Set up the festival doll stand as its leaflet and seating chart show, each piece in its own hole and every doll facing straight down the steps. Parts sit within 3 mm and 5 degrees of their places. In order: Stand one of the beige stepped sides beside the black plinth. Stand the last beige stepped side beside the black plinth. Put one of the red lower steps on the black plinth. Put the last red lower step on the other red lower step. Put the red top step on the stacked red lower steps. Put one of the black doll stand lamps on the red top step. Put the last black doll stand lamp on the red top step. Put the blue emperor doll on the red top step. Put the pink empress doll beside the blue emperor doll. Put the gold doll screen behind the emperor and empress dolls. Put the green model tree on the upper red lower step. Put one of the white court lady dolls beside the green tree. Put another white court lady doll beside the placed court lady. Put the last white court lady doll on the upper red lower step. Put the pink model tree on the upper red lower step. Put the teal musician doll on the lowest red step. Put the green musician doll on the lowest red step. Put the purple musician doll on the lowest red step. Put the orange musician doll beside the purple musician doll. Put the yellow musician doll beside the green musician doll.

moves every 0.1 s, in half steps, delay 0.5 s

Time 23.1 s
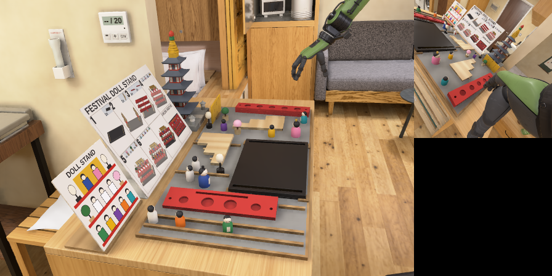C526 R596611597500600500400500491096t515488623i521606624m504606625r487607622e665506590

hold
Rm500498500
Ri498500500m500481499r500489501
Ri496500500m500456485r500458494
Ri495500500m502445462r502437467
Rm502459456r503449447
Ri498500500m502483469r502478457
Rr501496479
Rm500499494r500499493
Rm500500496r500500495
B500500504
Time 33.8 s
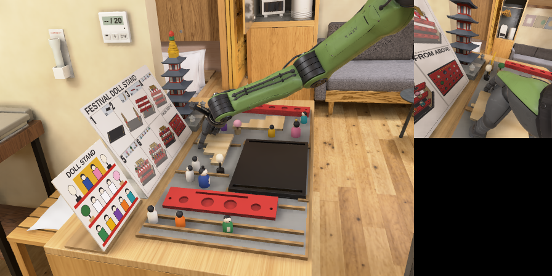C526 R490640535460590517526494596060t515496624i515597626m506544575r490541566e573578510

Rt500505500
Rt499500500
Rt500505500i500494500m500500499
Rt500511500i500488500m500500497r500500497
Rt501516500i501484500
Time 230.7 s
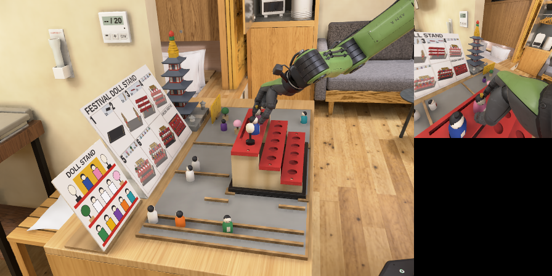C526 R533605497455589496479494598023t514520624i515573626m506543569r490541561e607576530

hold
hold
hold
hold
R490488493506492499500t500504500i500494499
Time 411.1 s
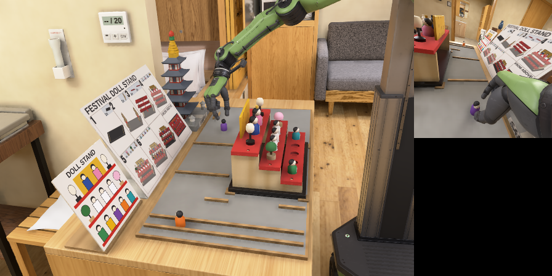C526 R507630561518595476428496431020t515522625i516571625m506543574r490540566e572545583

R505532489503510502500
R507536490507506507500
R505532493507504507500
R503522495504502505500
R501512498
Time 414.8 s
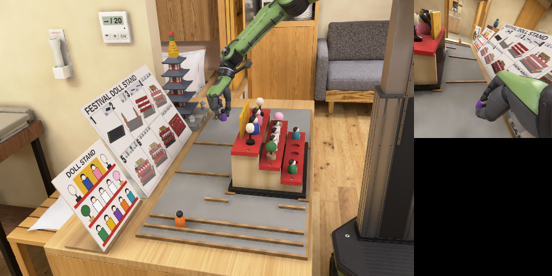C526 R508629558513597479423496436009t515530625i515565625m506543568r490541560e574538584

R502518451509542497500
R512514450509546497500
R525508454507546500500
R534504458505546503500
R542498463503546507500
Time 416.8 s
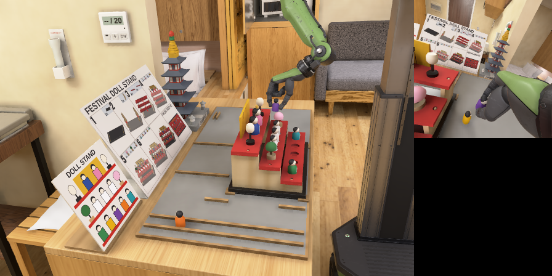C526 R557615544473594482415485550009t515530625i515565625m506543568r490541560e570524587

R513496502
hold
hold
hold
hold
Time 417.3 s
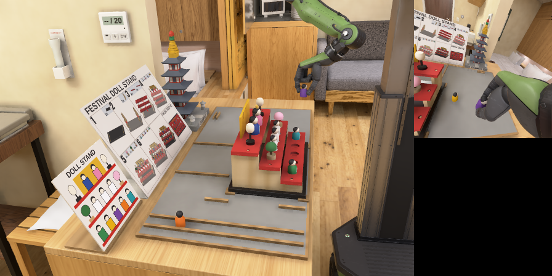C526 R580607548477596484424493565009t515530625i515565625m506543568r490541560e582533599

B502500500
B508500499
B516500497
B526500496
B535500494
B543500493
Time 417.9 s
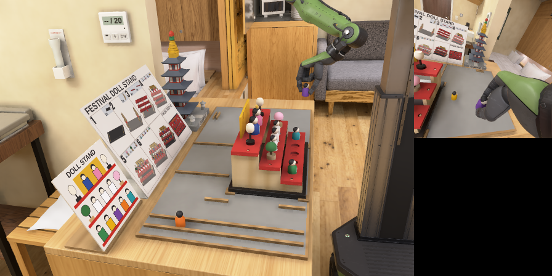C526 R580607548477596484424493565009t515530625i515565625m506543568r490541560e582534599

B550500491
B556499491
B562499490
B566499490
B570499490
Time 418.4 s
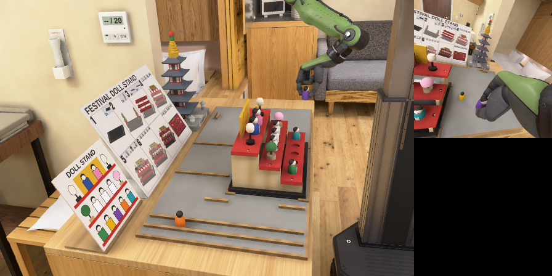C526 R577607536477596484425493566009t515530625i515565625m506543568r490541560e580533586

B573499489
B574499489
B574499489
B573499489
B571499489
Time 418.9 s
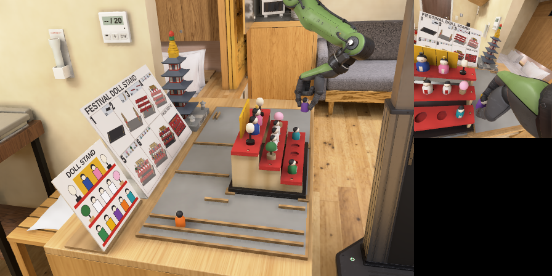C526 R570607512477596485427493568009t515530625i515565625m506543568r490541560e576533565

B567499490
B562500491
B557500492
B551500491
B544500491
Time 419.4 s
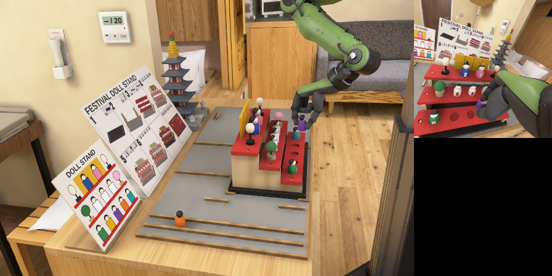C526 R559607476476596486430493572009t515530625i515565625m506543568r490541560e567534527

B535500494
B527500496
B518500497
B509500498
B502500493
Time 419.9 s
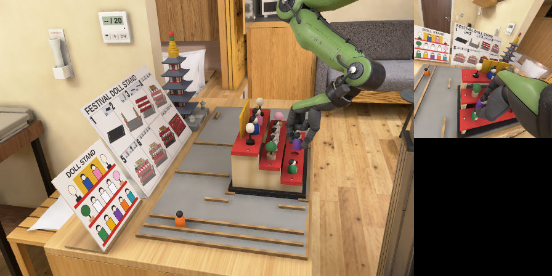C526 R551607452476596487433493574009t515530625i515565625m506543568r490541560e560534503

B500500481
B500500463
R501500503 B500500447
B500500436
B500500430
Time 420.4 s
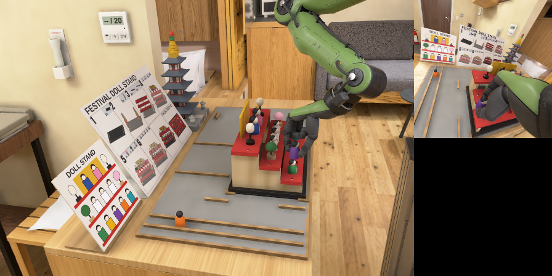C526 R548607446475596487434493574009t515530625i515565625m506543568r490541560e558534496

B500500430
B500500436
B500500446
B500500460
B500500477
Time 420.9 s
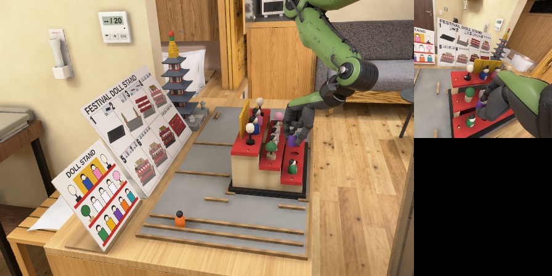C526 R551607463474596491446493584009t515530625i515565625m506543568r490541560e566533509

R499500497
hold
R499500497
hold
hold
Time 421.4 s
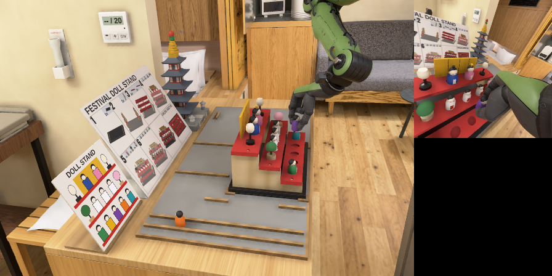C526 R558607484472596496464493593009t515530625i515565625m506543568r490541560e584533527

hold
R500504500
R500518500e500518500
R501534498e500536500
R501544498e500546500
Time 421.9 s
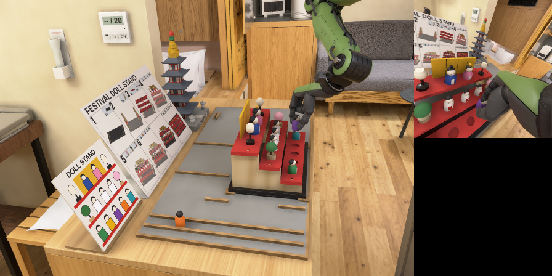C526 R558607484473596497464493593009t515530625i515565625m506543568r490541560e584534527

R501542498e500544500
R500530500e500530500
Re500514500
hold
hold
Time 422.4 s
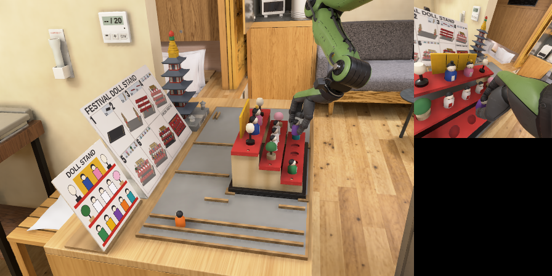C526 R558613484473596497464493593009t515530625i515565625m506543568r490541560e584540527

hold
R497504493501500498500
R495508487
R495520489499498494500
R498532496497498493500
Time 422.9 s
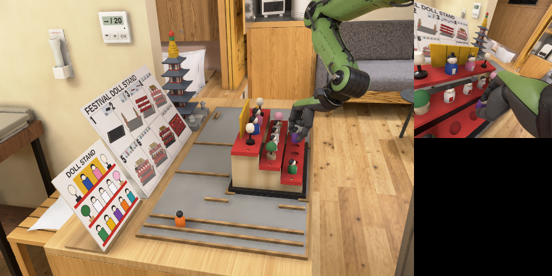C526 R558617484472596497464493593009t515530625i515565625m506543568r490541560e584544527

R499534502
R497526501498500496500
R498514499
hold
hold
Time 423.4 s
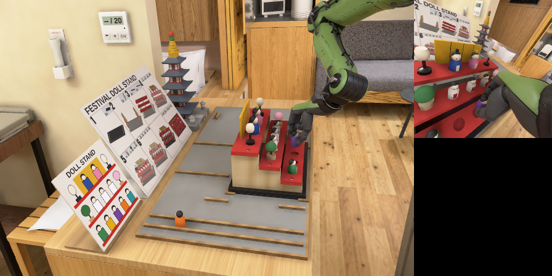C526 R557620482475597497463494593009t515530625i515565625m506543568r490541560e587547526

hold
hold
hold
hold
R500504500500502500500
R501506498
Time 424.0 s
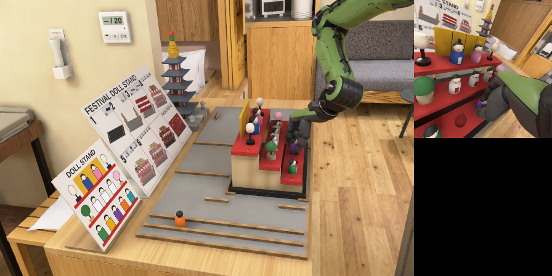C526 R556624482478597495463496593009t515530625i515565625m506543568r490541560e589550526

R500508500
R500508500
R500508500500500500500
R500506500
R500504500500500500500
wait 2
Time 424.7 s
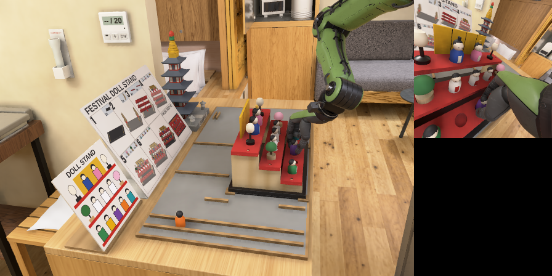C526 R556626482478597495464496593009t515530625i515565625m506543568r490541560e590551526

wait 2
R502502501t500502499i500498499
R503504499t500499500i500499500
R501504498500500500500t500498500i500502500
R501500498t500497500i500503500
R503492499t500496500i500504500
R504482501501498503500t500496500m500500501r500500501
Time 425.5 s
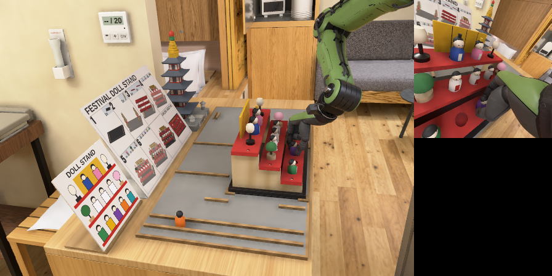C526 R556627482478598495464497593009t515530625i515565625m506543568r490541560e591552526

R509464501498498506500i500501500m500500502r500499503
R513452502500498507500m500501503r500499504
R509464501m500501503r500499504
R503486499501500503500m500500502
Rm500500502
